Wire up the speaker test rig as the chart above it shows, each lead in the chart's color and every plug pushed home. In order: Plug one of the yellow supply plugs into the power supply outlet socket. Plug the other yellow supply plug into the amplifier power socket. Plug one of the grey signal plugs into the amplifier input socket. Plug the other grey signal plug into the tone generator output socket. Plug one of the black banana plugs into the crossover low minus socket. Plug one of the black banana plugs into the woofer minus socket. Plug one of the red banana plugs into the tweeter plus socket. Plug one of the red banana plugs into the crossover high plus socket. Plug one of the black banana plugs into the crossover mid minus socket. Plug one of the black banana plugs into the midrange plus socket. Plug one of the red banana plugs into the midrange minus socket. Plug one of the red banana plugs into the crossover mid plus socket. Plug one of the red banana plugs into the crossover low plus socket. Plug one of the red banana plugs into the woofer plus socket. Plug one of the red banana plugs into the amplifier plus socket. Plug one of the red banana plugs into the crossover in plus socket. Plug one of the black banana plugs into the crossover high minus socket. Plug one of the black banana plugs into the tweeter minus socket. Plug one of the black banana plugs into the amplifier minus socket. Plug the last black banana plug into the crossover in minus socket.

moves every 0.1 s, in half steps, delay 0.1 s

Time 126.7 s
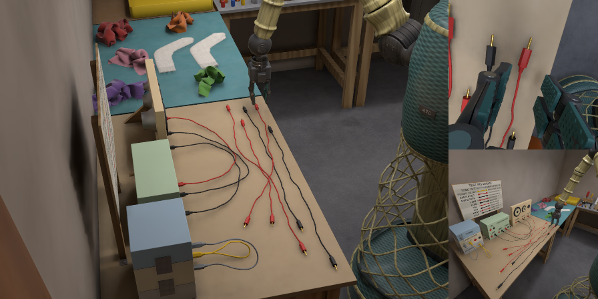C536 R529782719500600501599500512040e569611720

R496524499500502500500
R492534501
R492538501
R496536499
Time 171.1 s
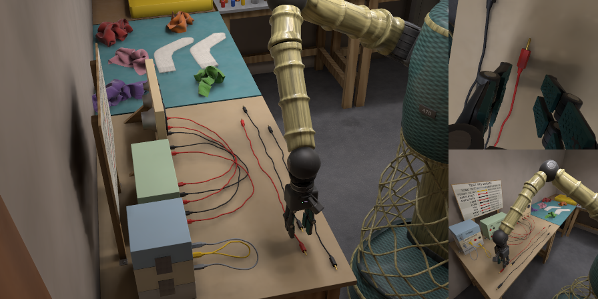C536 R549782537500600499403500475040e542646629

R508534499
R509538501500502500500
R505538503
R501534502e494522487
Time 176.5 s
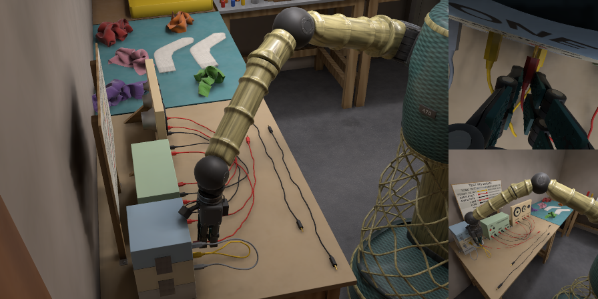C536 R483774518490599498481500598013e546660609

hold
R496494501
hold
R494494500
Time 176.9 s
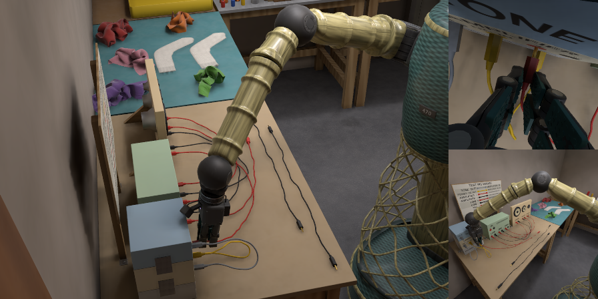C536 R483774518487599498481500598013e547659609

R489496499498502507500
R485496499
R484496497500500506500
R482496497498500507500
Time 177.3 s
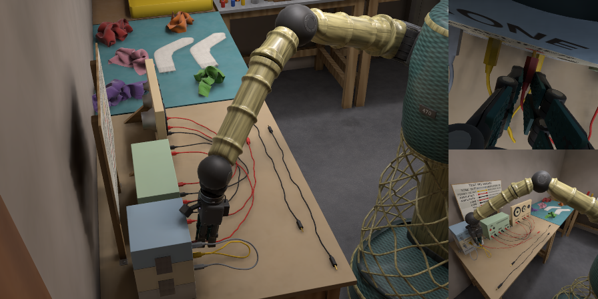C536 R482774518486599497481500598013e547659608

R478496497498500507500
R476496497499500509500
hold
hold
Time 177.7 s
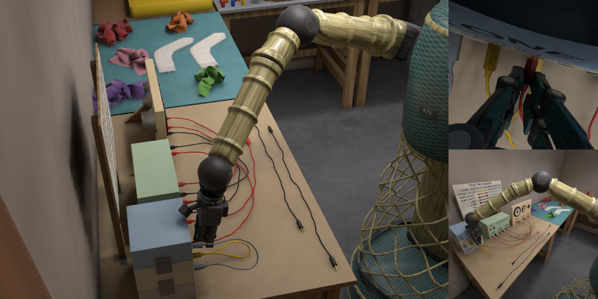C536 R481774517482598497481500598012e548659607

hold
hold
hold
hold
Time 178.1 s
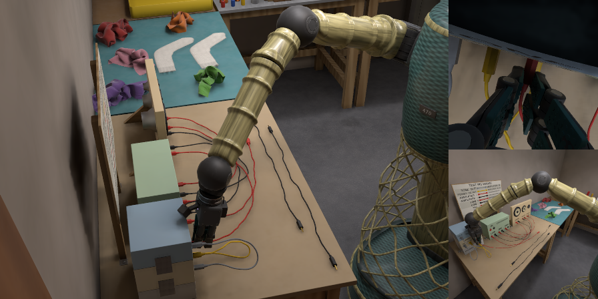C536 R480774517482598497481499598011e548659607

hold
R494498500
R498498501500500500513
R500498500
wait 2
R504498499
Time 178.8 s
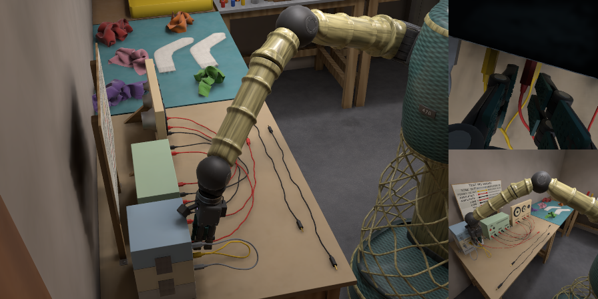C536 R480774517482598497481499598025e548659607

R509488503e499488511
R518476515499502498515
R530468543501508496500
R543468568501516491500
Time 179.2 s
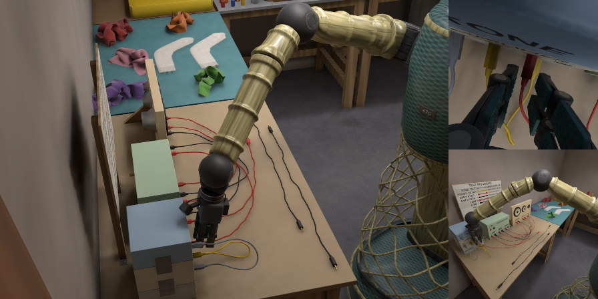C536 R482772518483598497481500598025e548656610

R549474594501524483500
R549482613501532477500e488440586
R543490623500538479500e488444588
R538496620500540485500e500444580
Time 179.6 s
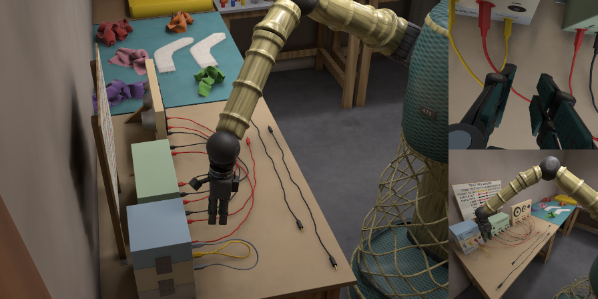C536 R492766538493600499498501600038e548641623

R539498622499544492500e512440570
R536500625501548496500e522438562
R532500626501550497500e526440555
R530504627502550499500e528446550
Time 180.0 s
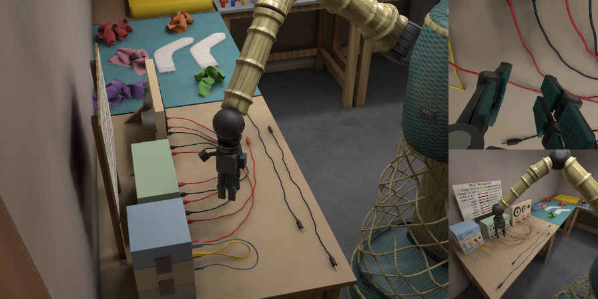C536 R500765564499600499531501595040e551627639

R528506626502552499500
R526506626501552497500
R525506624501550497500
R526510626502552499500
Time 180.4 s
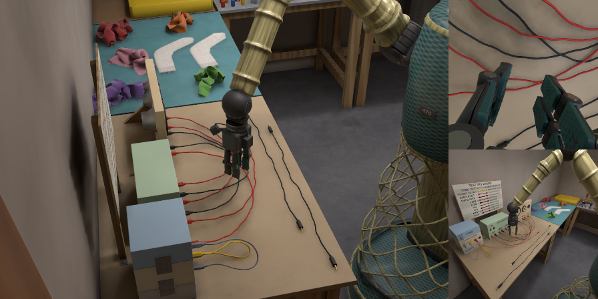C536 R506766591499600500564501577040e557616650

R525510624502550499500e522470537
R524510627502548499500e518474543
R521514626502546499500e515480539
R523518625502542499500e510486539
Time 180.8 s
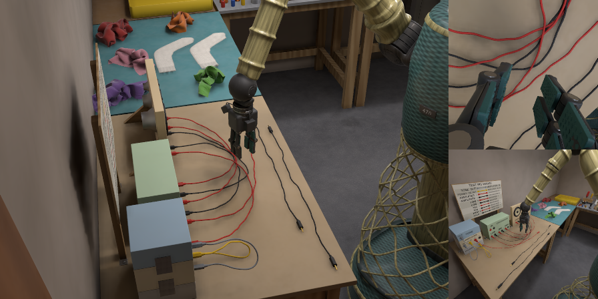C536 R511769619500600500588500548040e562609659

R524522622502538499500e505490541
R523524619502536499500
R520534607502530499500
R517540585502522499500
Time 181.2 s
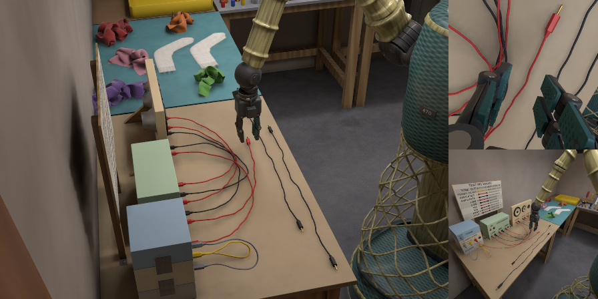C536 R516773646500600500598500519040e563607669

R511538553
R505532523
R502518508501500502500
hold
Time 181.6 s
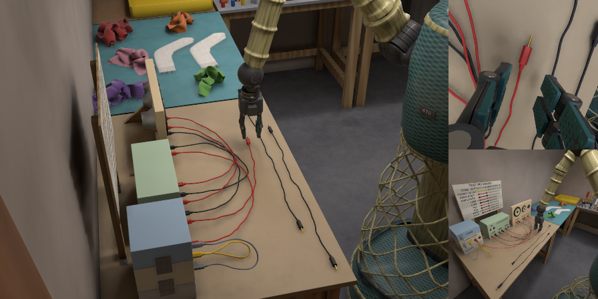C536 R518781658500600500600500509040e558611673

hold
hold
R499500498
hold
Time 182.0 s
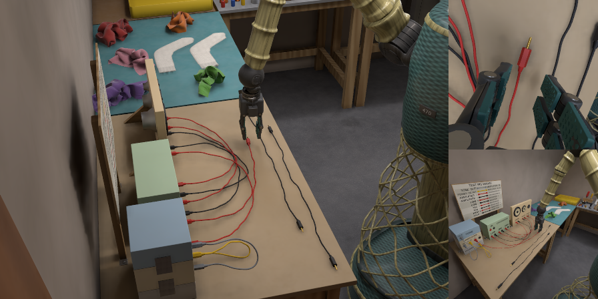C536 R518782659500600500600500509040e558611673

R499500498
hold
hold
hold
R497512499500502500482
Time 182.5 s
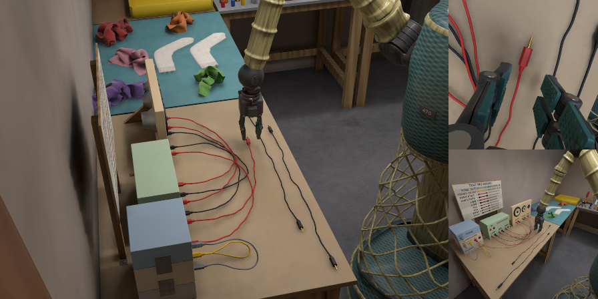C536 R518782659500600500600500509040e558611672

R494524500
R494534500499504498500
R494538502
R499538503
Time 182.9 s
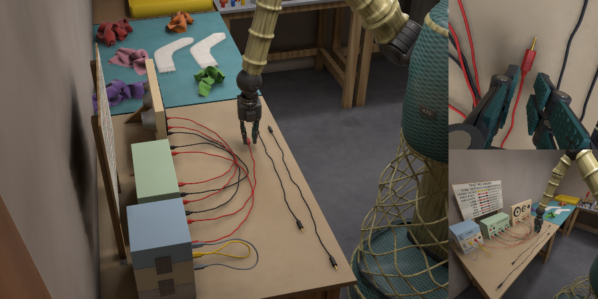C536 R517788658501600500600499507022e554615671

R500534500
R499524498
R500516500
R500508500
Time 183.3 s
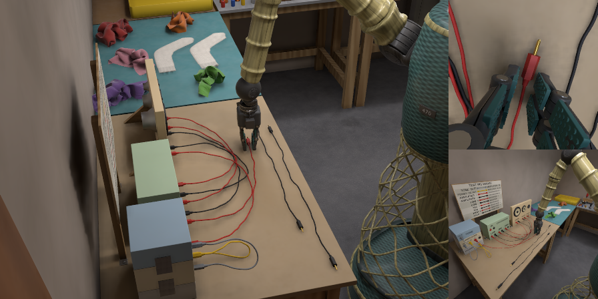C536 R516795659501600500600499507022e549621669

R502502499
R502502499500500500478
hold
hold
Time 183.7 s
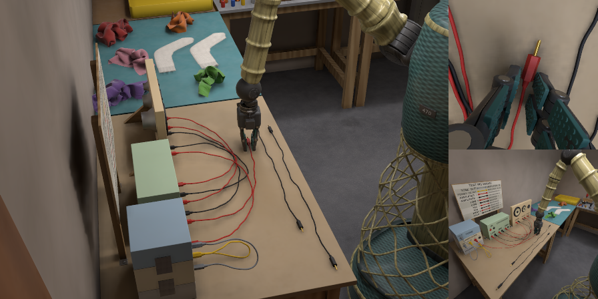C536 R517795659500600500600500507013e548622670

hold
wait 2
R501486496e509490503
R499466490e521476506
R495444477500490500500e533462506
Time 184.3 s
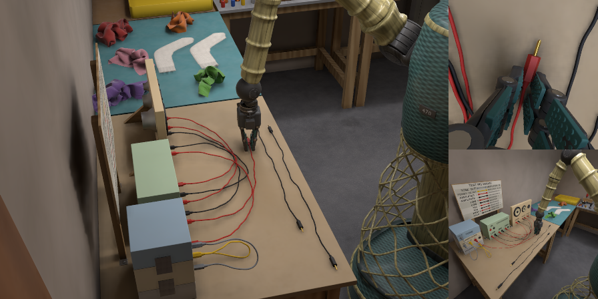C536 R517794658501600500600499507013e549621670

R489430459500478500500e541458504
R483430432500466500500e539462496
R477436409500458500500e529474491
R476452398500452500500e512490486
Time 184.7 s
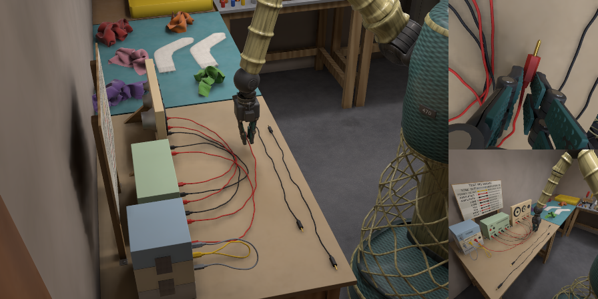C536 R514781649500600500598500522013e557612670

R475464395500450500500e500502485
R477474396500448500500
R478480400500448500500
R478484400497448499500
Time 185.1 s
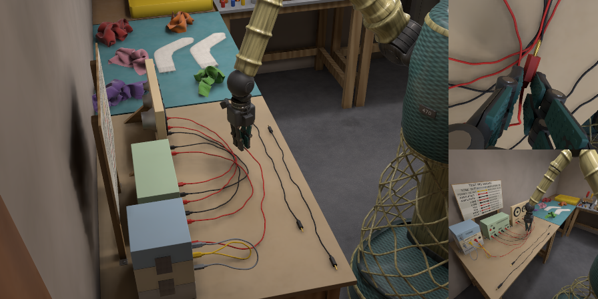C536 R509772627500600501582499557013e558612666

R479486402497446499500
R478490404498448501500e473530488
R480490404500448500500e471534482
R478492400500448500500e469538476
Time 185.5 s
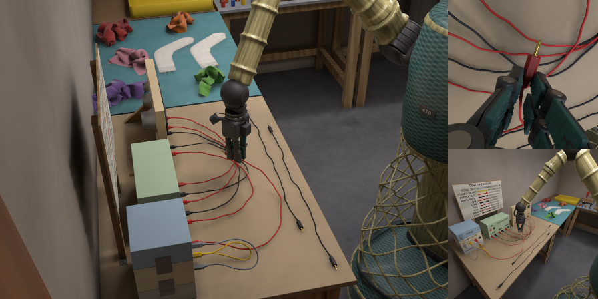C536 R504769606501600500554499584013e553617662

R475492397498448501500
R470494394498448501500
R468496393498448501500
R462498393500452500500e466560454
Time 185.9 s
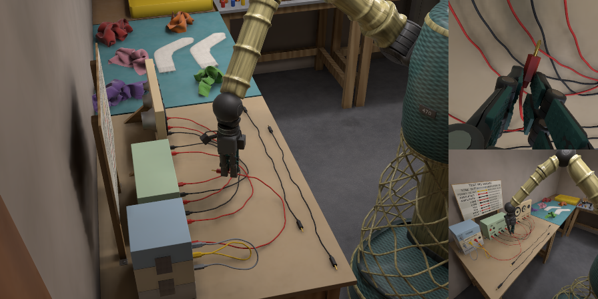C536 R499767583501600501517499599013e547626655

R454500395498458501500e466564454
R450502417498468501500e473558460
R450502442499476503500e480550469
R458500467499488503500
